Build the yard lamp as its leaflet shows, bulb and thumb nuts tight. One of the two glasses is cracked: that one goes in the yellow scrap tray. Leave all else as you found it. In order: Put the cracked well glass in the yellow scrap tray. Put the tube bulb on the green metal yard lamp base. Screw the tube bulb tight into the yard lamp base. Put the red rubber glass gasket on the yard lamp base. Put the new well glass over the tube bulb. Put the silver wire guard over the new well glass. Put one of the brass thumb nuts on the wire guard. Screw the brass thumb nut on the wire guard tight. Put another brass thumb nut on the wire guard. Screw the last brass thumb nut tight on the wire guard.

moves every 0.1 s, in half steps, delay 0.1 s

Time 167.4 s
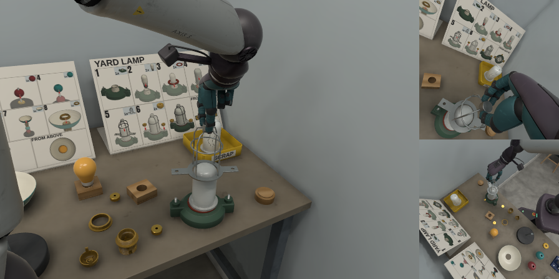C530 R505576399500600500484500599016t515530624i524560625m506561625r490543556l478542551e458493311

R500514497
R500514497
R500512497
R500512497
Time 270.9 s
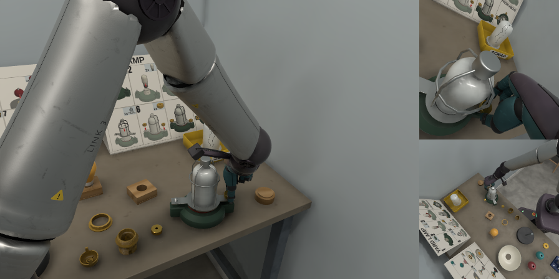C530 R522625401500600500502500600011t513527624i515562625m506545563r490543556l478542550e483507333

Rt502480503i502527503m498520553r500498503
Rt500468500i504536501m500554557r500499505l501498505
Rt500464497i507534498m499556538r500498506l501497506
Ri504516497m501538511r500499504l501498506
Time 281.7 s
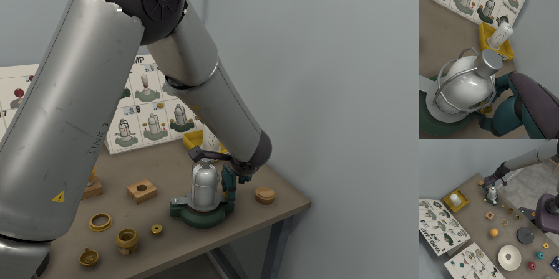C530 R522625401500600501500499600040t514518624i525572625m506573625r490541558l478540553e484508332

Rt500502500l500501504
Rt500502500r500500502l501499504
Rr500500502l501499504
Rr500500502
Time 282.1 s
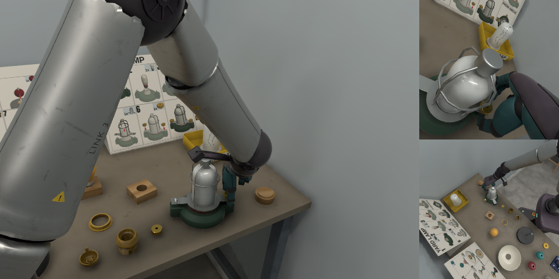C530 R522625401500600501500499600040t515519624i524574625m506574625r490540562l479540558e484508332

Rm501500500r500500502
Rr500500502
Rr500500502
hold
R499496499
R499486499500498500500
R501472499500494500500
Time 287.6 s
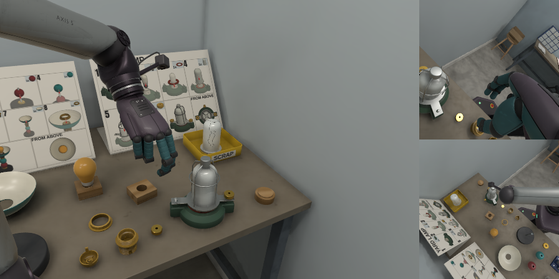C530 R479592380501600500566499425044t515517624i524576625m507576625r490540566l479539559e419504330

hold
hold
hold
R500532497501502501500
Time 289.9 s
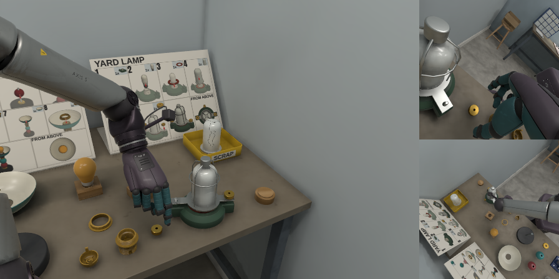C530 R479620380501600500559499419065t515494624i518602625m505545589r490540566l479539559e414516347

Rt500494499m501497489
Rm500500494
hold
hold
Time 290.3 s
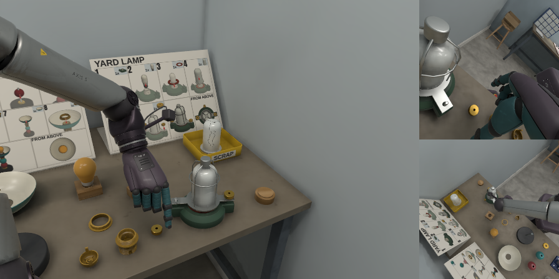C530 R479620380501600500559499419071t515488623i516606624m506544575r490540566l479539559e414516347

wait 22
R501502499t500503501i500497501
R501506499t500504501i500491502
R501512496501500501500t500504501
R501516496t500509501i500489501
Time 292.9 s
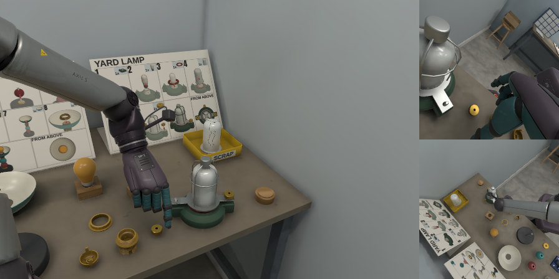C530 R479621380501600500559499419066t515491624i516600625m506544574r490540566l479539559e414516347

R503522494t500513500i500494500
R503526494t500512500i500490500
R503528494t499510500i499489500
R503528494t499512500i499488500
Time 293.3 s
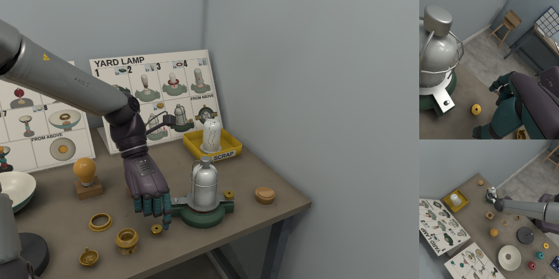C530 R479624380500600500559500419047t515504624i516589626m506544574r490540566l479539559e414518349

R503528494t500512500i500489500
R503528494t500510500i500495500
R501528496t500502500i500495500
R500528497t500502500
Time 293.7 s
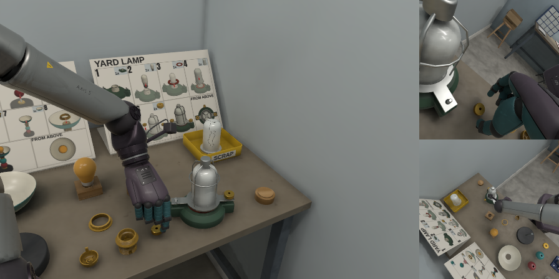C530 R480629379500600500559500419029t515517625i515577626m506544574r490540566l479539559e414521352

R501526499t500503500i500497500
R501524499i500498500
R501518499t501507499i501491499m500500499r500500499
R499514499t500501500i500498500m500500501r500500501
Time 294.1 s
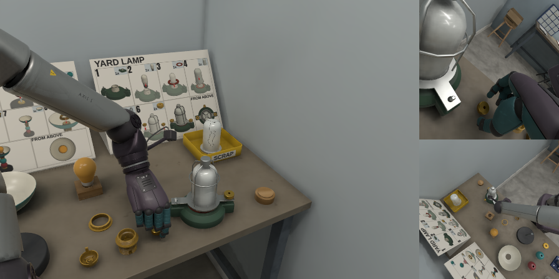C530 R480634379500600500559500419023t515520624i515573625m506544574r490540566l479539559e414523354

Ri500501500
Rm500500501r500500501
hold
hold
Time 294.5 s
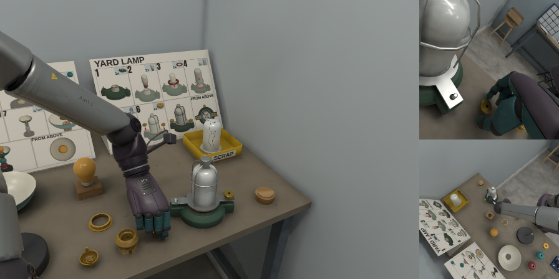C530 R479635379500600500559500419023t515520625i515574626m506544575r490540567l479539559e414524355

Rt500506500i499495500
hold
Rt500506500i500495500
Rt500505500i500494500
Rt500505500i500494500
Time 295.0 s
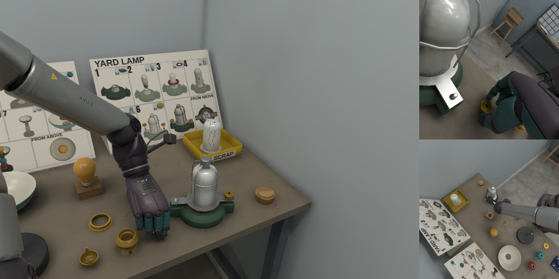C530 R479635379500600500559500419015t515526625i515569626m506543575r490540567l479539559e414524355

Rt500505500i500494500
Rt500502499i500497499
Rt500506498i501493498m500500498r500500498l500500499
Rt501509497i502490497m500500497r500500497l500500497
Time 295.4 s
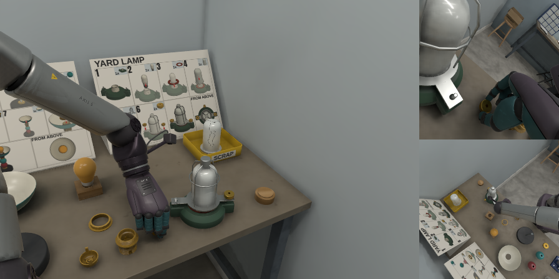C530 R479635379500600500559500419011t515528625i515565626m506543575r490540566l479539559e414524355

Rm500500497l501500497
Rt501509498m500500497r500500497
Rm500500497r500500497l501501497
Rm500500497
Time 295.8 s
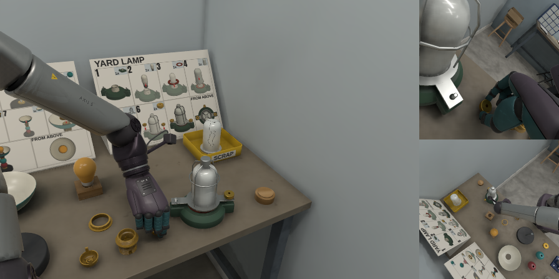C530 R479635379500600500559500419010t515529624i516565625m506544571r490540563l479539556e414524355

Rm500500497r500500497
Rm500500497r500500497l500500498
hold
Rm500500497r500501497l500500498
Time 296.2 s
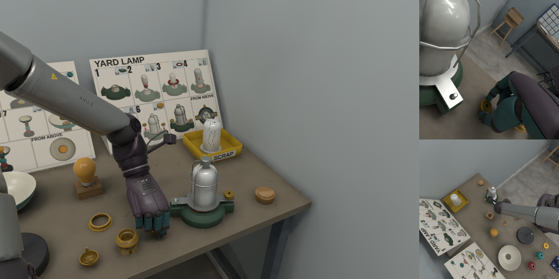C530 R479635379500600500559500419010t515529624i516565625m506544567r490540559l479540553e414524355

R501494499
R501486499
R501476499501502501500m500501498r500501499l500501499
R500466497501504501500
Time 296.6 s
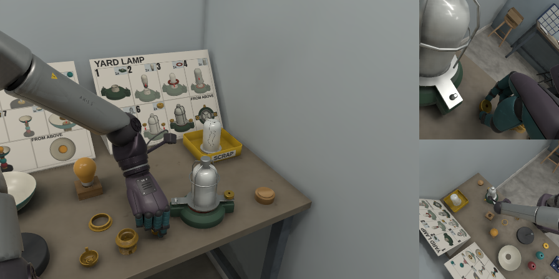C530 R480634379500600500559500419010t515529624i516565625m506544564r490541557l479540552e414523354

R500458497500506500500
R501450496500508500500r499501499l500501500
R501448499500508500500
R503448500500508500500
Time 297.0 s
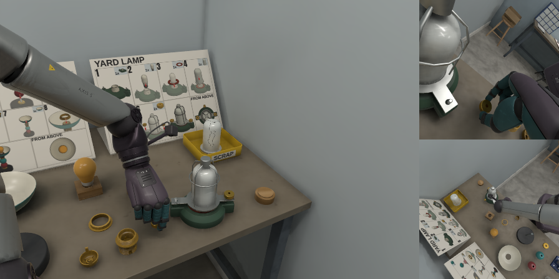C530 R479627379500600500556500417011t515529624i516565625m506545563r490542556l478541551e415519350

R506452503500508500500
R507458507500508500500
R511466514500512500500
R516474521500516500500
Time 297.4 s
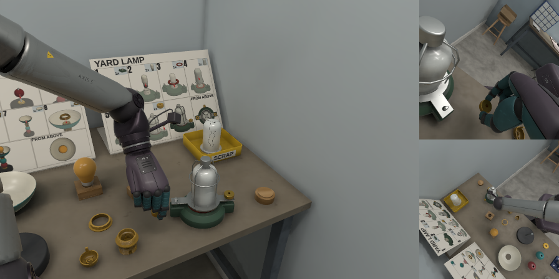C530 R480620380500600500552500415011t515529624i516565625m506545563r490542556l478542551e416516348

R521484530500520500500
R524492535500522500500
R525496540500522500500
R527498544500524500500
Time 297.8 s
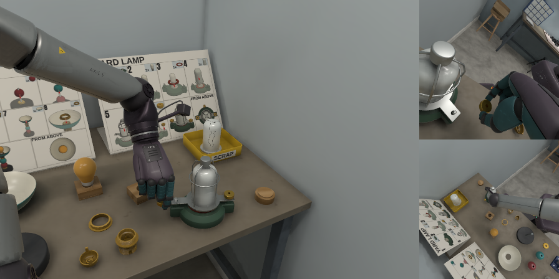C530 R484617386500600500541500409011t515529624i516565625m506545563r490542556l478542551e420520354

R527498544501524501500t502509498r500501499
R525500542501522501500
R521506533501518501500
R516514521500512500500
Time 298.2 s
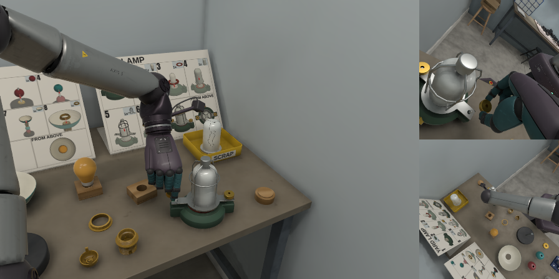C530 R488617393500600500530500405011t516529624i516565625m506545563r490543556l478542551e424525361

R508518511
R504518504
hold
hold
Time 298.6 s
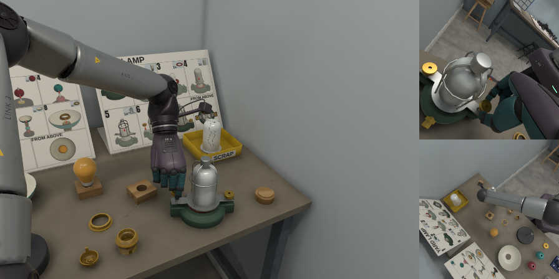C530 R489620395500600500526500404011t516529624i516565625m506545563r490543556l478542551e426528364

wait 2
R500500497
hold
R500502497
R500504497
hold
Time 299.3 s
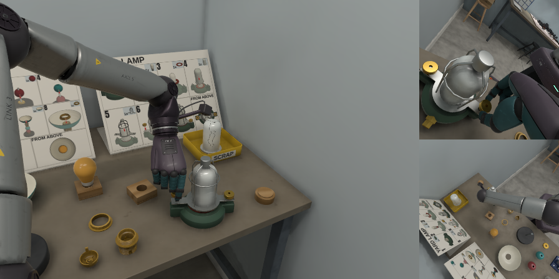C530 R489621395500600500526500404011t516529624i516565625m506545563r490543556l478542551e426528364

R501504499
R501504499
R501506499
hold
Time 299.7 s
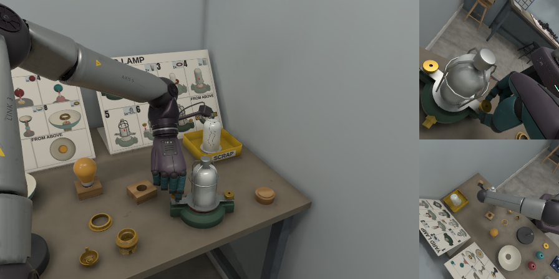C530 R489622395500600500526500404011t516529624i516565625m506545563r490543556l478542551e426529364

R500504497
R500504497
R500506497
R501506499
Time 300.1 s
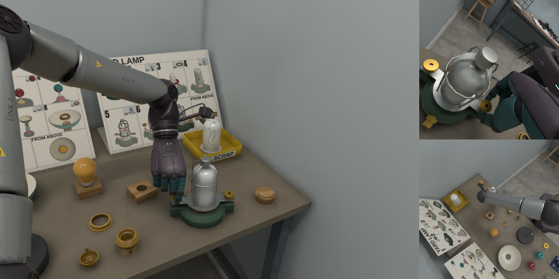C530 R489623395500600500526500404011t516529624i516565625m506545563r490543556l478542551e426529365

R501504499
R500498497
R501498499
hold
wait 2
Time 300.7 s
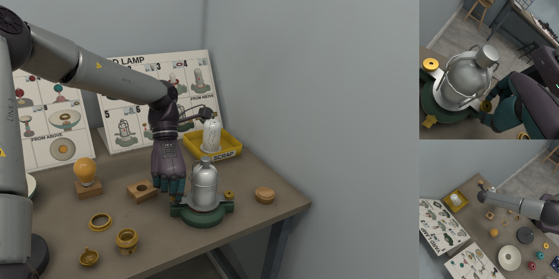C530 R489623395500600500526500404011t515529624i515565625m506545563r490543556l478542551e426529365

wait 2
Rt501509498
Rt500500499i500500499m500500502r500500501l500500501
Rt500495500i500505500m500500503r500499502l500499502
Rt497496500i504504500r500499503
Rt491499500i510501500m500500502l501499502
Rt486504500i514496500m500500502r500500502l501500502
Rt486507500i513493500
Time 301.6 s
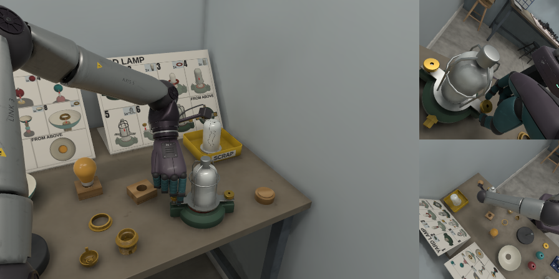C530 R489623395500600500526500404016t510525624i522568625m506545566r490542559l478541553e426529365

Rt492508500i506492500m500500502r500500501
Rt501509500i499491499r500500501l500500501
Rt507511499i494490498
Rt508510499i494490497m500500501
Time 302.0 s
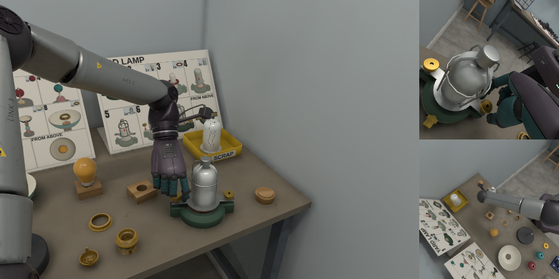C530 R489623395500600500526500404001t501535624i530558625m506545568r490542560l478541555e426529365

Rt509506500i496494498r500500501l500500501
Rt509505500i495494498
Rt510505499i494494498
Rt511505498i494494497
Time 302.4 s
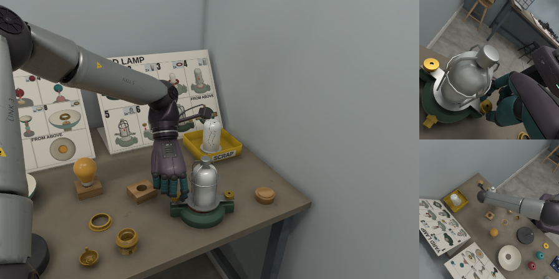C530 R489623395500600500527500404004t503534625i527560626m506545569r490542561l478541556e426529365

Rt512506498i494494497
Rt512507498i493493497m500500501
Rt511508497i493492497
Rt510510497
